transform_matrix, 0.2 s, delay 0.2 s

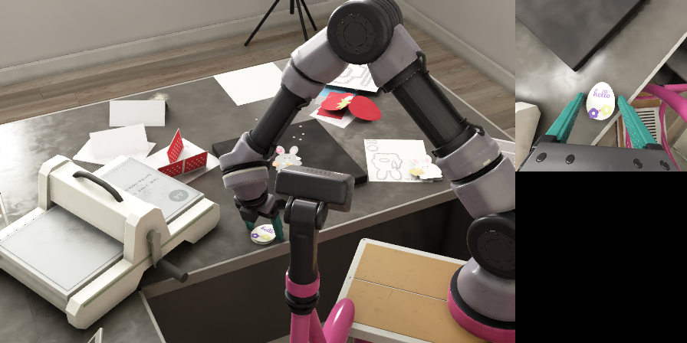R 354 416 934, 35 -5 -94, -15 -99 0, 65. Camera -850 -28 2057, 75 29 -60, 35 -94 -1
matrix: 0.926 -0.146 0.347 0.354 -0.137 -0.989 -0.051 0.416 0.351 0.000 -0.936 0.934; gripper: 0.065

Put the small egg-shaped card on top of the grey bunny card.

matrix: 0.927 -0.146 0.346 0.353 -0.136 -0.989 -0.052 0.416 0.350 0.001 -0.937 0.937; gripper: 0.050
